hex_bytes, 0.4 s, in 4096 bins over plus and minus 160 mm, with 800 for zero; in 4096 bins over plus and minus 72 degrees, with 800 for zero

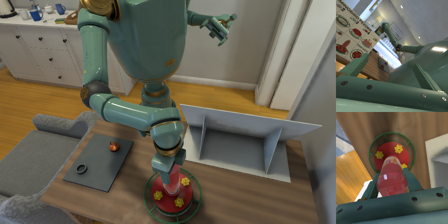R -23 550 318, 1 100 0, 39 0 92, 55. L 184 409 954, -48 -8 -87, -70 -57 44, 110. Base. Camera 715, -4 69 72, 100 6 0

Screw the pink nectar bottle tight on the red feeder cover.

7F88068078037F9D319A5800800800800800800000800800800
